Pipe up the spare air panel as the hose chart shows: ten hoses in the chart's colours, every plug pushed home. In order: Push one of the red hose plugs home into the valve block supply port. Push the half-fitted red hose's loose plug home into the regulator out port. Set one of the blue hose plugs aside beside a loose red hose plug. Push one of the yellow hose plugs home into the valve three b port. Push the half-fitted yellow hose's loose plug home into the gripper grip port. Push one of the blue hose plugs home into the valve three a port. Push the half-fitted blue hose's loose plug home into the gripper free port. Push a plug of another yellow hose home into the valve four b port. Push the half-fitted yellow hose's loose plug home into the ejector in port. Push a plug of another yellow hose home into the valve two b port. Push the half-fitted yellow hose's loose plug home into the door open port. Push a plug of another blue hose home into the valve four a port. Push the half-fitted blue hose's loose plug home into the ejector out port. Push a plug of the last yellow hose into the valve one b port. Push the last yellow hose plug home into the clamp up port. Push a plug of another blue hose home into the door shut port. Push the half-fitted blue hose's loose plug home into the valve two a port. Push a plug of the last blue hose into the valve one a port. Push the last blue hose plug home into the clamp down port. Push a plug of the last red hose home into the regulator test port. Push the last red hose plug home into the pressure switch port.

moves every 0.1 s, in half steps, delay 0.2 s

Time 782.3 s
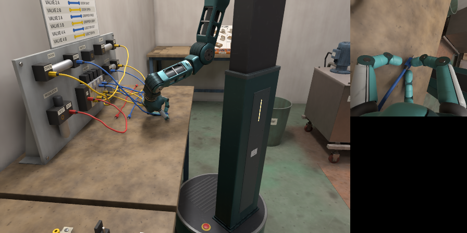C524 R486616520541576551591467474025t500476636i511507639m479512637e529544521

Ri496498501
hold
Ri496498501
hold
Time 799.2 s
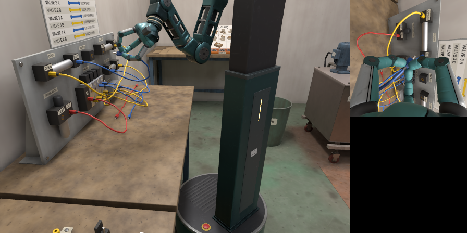C524 R448535477417553482448439560010t500485636i508505633m487508636e525543521

R478538588505536493500i498500499m507492494
R483548582506536492500t500507495i498499498m507492494
R487556577507536488500m507492494
R490558572507536488500i498499499m508491493
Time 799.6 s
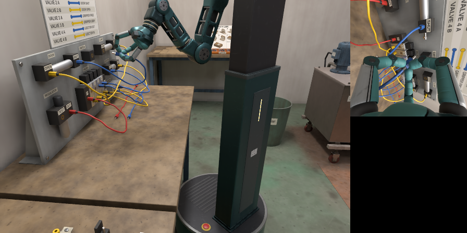C524 R442540499417555507465438570011t500485636i509505633m487508636e527544526

R496566568507534488500t500508494m508491492
R497572564508534486500i498499499m509490492
R489580558512530488500m509490492
R479584545517524490500m509490492
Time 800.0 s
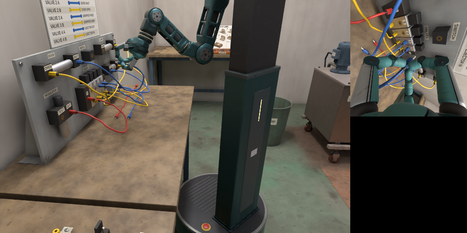C524 R440553516427561531478437574010t500485636i507504632m487508636e530545528

R460574512524506495500i499500500m509490492
R442556474525486502500m509490492
R437542454522476505500m509490492
R439530449518476503500i500500501m509490492
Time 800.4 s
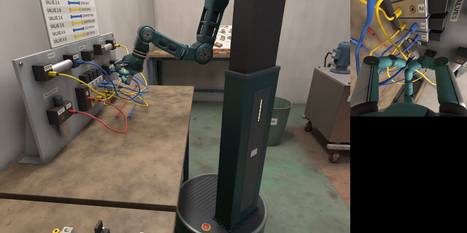C524 R436571525438561550485429569009t500485636i507504631m487508636e528544528

R443524459514480504500m508490492
R451520473509484504500m508490492
R464514487504490502500m509490492
R478510495m509490492
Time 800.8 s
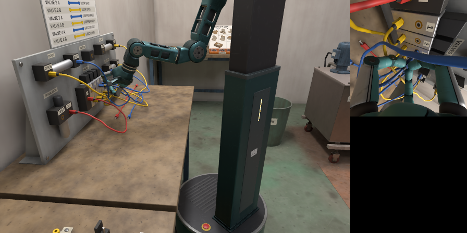C524 R422578516429551548478419555009t500485636i507504632m487508636e520541523

R489504500t500509495i495497497
hold
hold
R500500500
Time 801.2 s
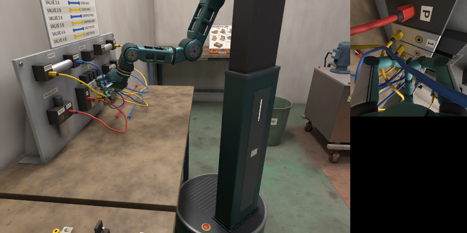C524 R417581514427550546477418552009t500485636i507504632m487508636e516539522

hold
R498498495501502498500
R497496492500504496500t500510494i498499500m513493491
R494496493500502496500
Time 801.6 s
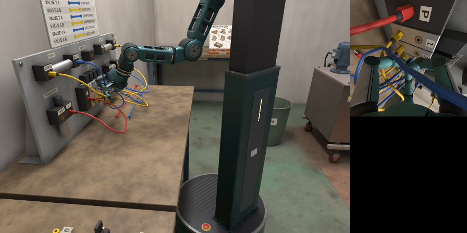C524 R417581514426550546477418552007t500485636i504502629m486508636e516539522

R492500499
R491500501
R493500501t500508494i500500501m512493492
Rt500507495i501501502m511494493
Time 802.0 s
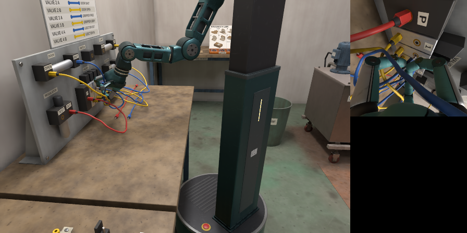C524 R415580513428552547475419553006t500486637i503502629m486508637e514538520

Rt500508495
Rt500507496i501501503m510494494
hold
Ri501501502m509495494
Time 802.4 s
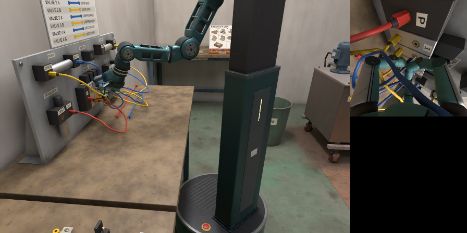C524 R414580513428552547475419553006t500486637i503502630m486508637e513538520

Rt500506496i502501502m508495495
Rt500505497i503502503m507496496
Rm506496496
Rt500504498i503502503m506497497
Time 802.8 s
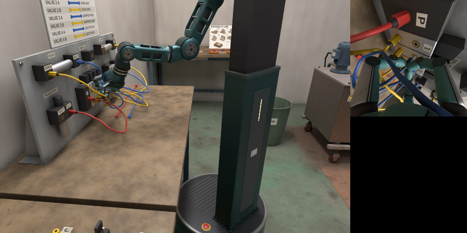C524 R414580513428552547475419553007t500486638i504502632m486508638e513538520

Rm505497497
R499502502i502501501
R500502504t500503498
Ri501501501m504498498
R499500502
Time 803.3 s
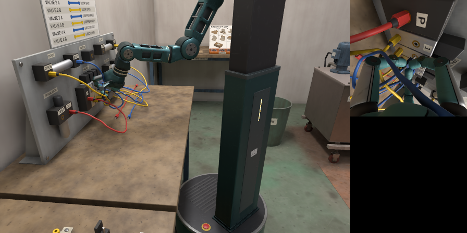C524 R414580513428552547475419553010t500486638i508505635m486508638e513538520

Rt500504498i500500499m505497497
hold
hold
R499502502
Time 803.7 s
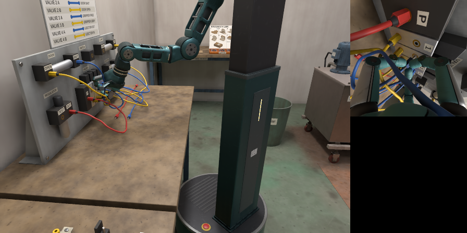C524 R414581514428552547475419553011t500486638i509505636m486508638e513538520

Rt500504497i499500500m506496496
R499500502
hold
Rm507496496
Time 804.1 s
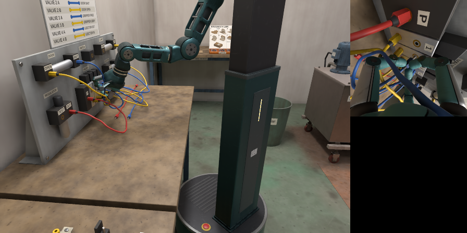C524 R414581514428552547475419553010t500486638i508505634m486508638e513538520

hold
hold
R499502502
R497502503
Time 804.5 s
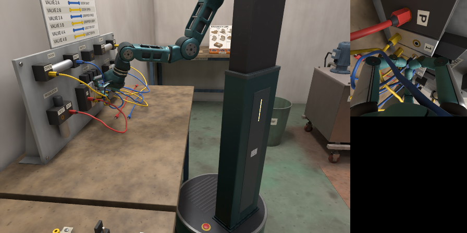C524 R414581514428552547475419553010t500486638i508504634m486508638e513538520

Rm506497496
R499500502
hold
Rm507496496
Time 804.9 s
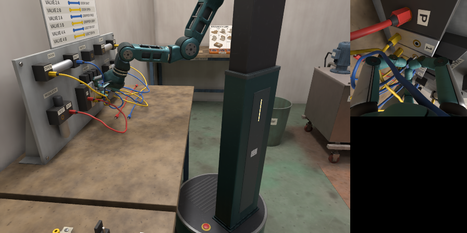C524 R414581514428552547475419553010t500486638i508504634m486508638e513538520

Rt500505497
Ri499500500
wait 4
Rt500504498m506497496
R499500502
Ri501500500
hold
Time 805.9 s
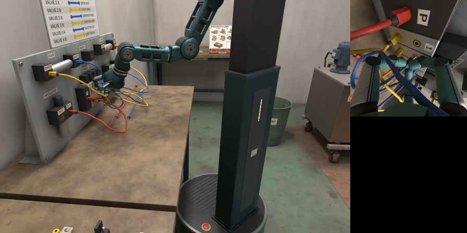C524 R414581514428552547475419553010t500485638i507504634m486508638e513538520

hold
Rt500506497i498499499m508495495
R497502501t500509495i495497497m512493492
Rt500510494i493496495m514492490
Rt500510493
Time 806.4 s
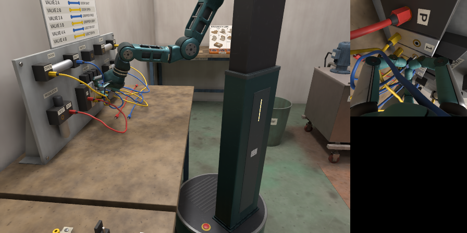C524 R414581514428552547475419553009t500486638i507504634m486508638e513538521

R497500503i497498498
Ri500500501
R496498500i501501502
R496494500501500503500
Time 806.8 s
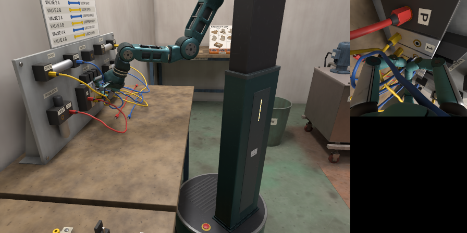C524 R414581515428552547475419553005t500486638i502501630m486508638e512538521

R494492498500498504500
R494492498500496504500i502501503m513491489
R493492497500496504500m513491489
R493490497500498504500t500511492m513491488
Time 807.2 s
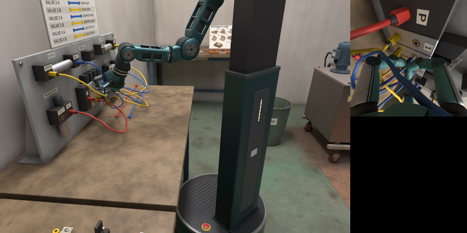C524 R414580514427551546476418552006t500486638i503502631m486508638e513538521

R493492497502498505500m513490488
R494496500501496507500i500500501m513490488
R493498501m513490489
Rm513490489
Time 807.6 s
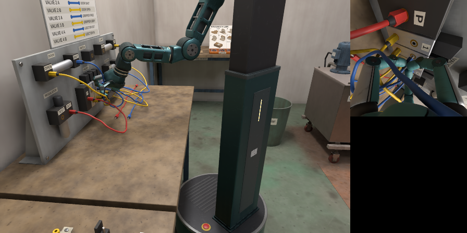C524 R414580514425549546477417551007t500486638i504502633m486508638e514538521

Rm513490488
Ri500500501m513490488
Rm513489488
Rm513489488
Rm513489488
Rm513489488
Ri501500502m513489488
R491496501m513489488
R489496500t500511491m513489488
R489494500m513489488
R487494501m513489488
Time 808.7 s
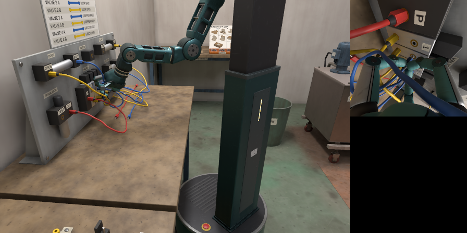C524 R414580514424548545478417551007t500486638i504503633m486508638e515539521

R485494500m513489488
R487496501m513489488
R487494501m513489488
R484494502m513489488
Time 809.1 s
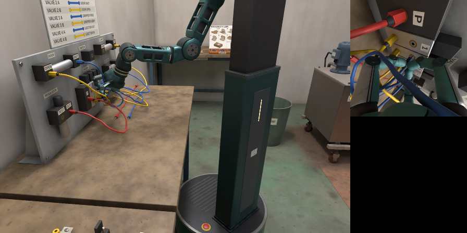C524 R413580514425548545478417551008t500485638i505503633m486508638e514538521

Ri501500502m513489488
R485496500m513489488
Rm513488488
Rm513488488
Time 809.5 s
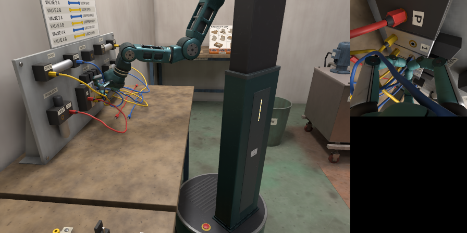C524 R413579514425548545477417551008t500485638i505503633m486508638e514538521

Rm513488488
Rm513488488
Ri501500502m513488488
Rm513488488
Rm513488488
R484494502i501500502m513488488
Rm513488488
R482494501m513488488
R482492501m513488488
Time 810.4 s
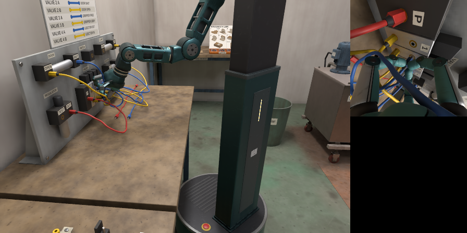C524 R413580514425548545477417551008t500485637i505503634m486508638e514538521

Rm513488488
R480494502m512488488
Rm512488488
R480494502m512488489
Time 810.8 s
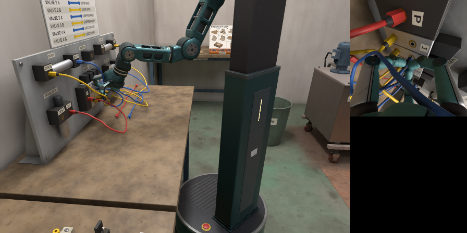C524 R413579514425548545477417551009t500485637i506503634m486508638e513538521

Ri500499500m512488489
Ri500499500m512488489
Rt500511493i494496494m513492491
hold
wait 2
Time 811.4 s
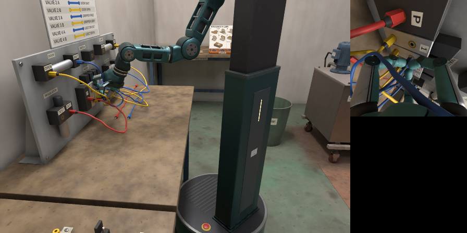C524 R412579514425548545477417551009t500485637i506504634m486508637e513538521

R488496502t500510494i498499499m512493492
R493498501t500505496i504502502m507496495
Rt500499498i510506505m500500498
R495498502t500497499i512507506m498501500
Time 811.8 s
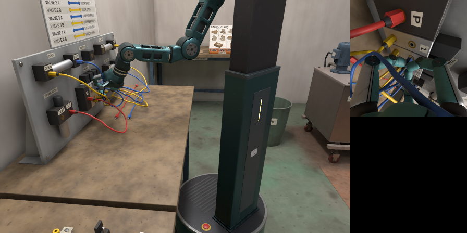C524 R412579514424548545478417551007t500485637i503502631m486508637e513538521

R496498500m498501500
Rt500498500m498501501
R497500501t500498500i506503502
Ri506504502
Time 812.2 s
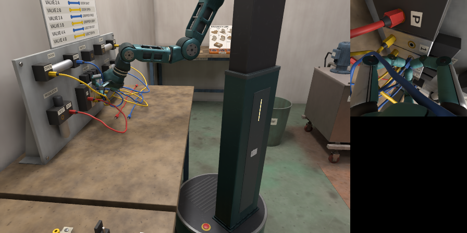C524 R412579514424547545478417551015t500483636i511506635m485509636e514538521

Ri506504503
Ri506504504
R496496498t500501501i507504504
R496496498
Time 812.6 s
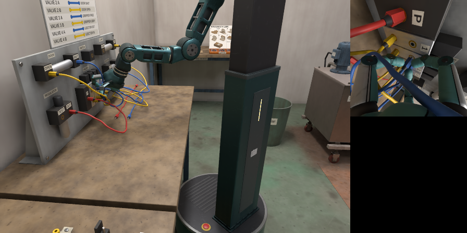C524 R412580515424547545478417551019t500481636i513508635m484509637e514538521

R498498499t500501500i507504503
R500500500500496504500
R504502500501492509500
R510504502502490510500
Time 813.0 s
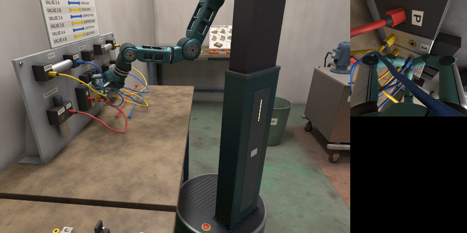C524 R413579514423547544479417551021t500481637i517510637m484509637e514539521

R514504502502490512500i498499500
R514506502501492509500i496498498
R510506502502494505500i496497498
R504504502
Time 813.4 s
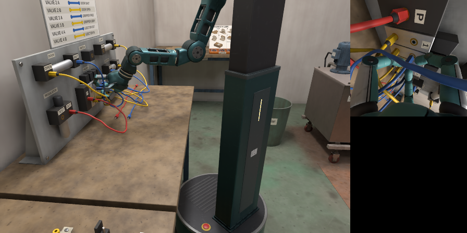C524 R415580514417540539482415549023t500482636i520511638m484509637e520541524

hold
hold
hold
hold
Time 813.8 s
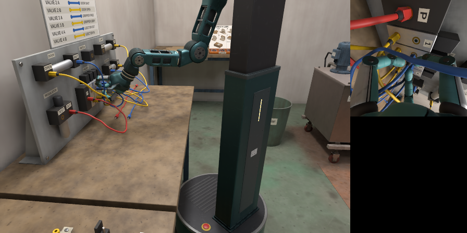C524 R415581515416538538482414547020t500482636i516509637m484509637e523542525

hold
Rt500504500i496497500m505497500
hold
Rt500504501i496497500
Rt500504498i494497496m506497496
Rt500508494i488493491m511494491
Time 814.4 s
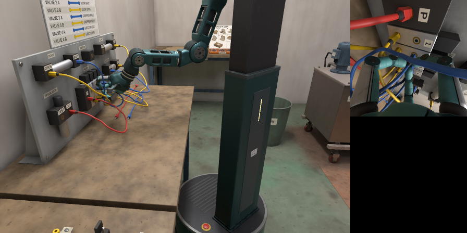C524 R415581515416538538482414548012t500486636i513507637m488507637e523542525

Rt500501500i499500500m499500500
R499500502t500499501
Rt500499502i503502504m498501502
R496498500t500499501i503502503m499501501
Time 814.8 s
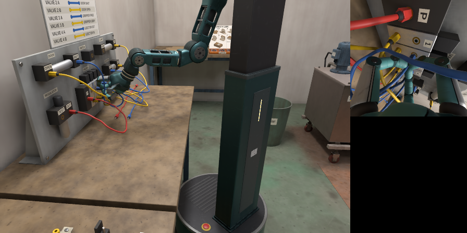C524 R415581514416538538482414547006t500488636i509505634m490506635e523542525

R491498501i503502503
R486498503
R480498502i504502504
R474500504i505503505
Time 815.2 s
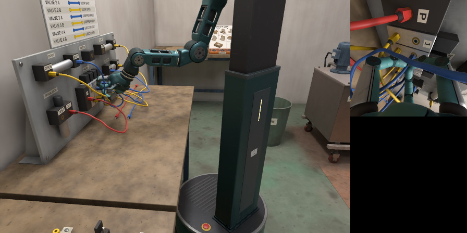C524 R415580514416538537482414547008t500486637i509505634m489507637e522542524

R471498503t500501500i501501501m501500501
R469496502499500502500i499499499
R467496501t500503498i495497496m501500501
R465494501t500504497i493496495m503498500
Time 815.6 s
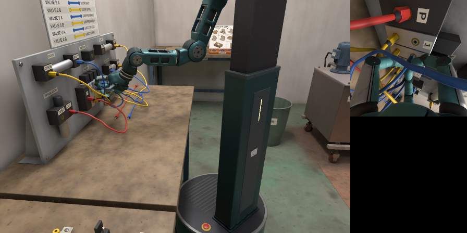C524 R414580515416539538481414548012t500486637i513507638m488507634e520541524

Rt500504498
R470496500
R478498500
R478494500
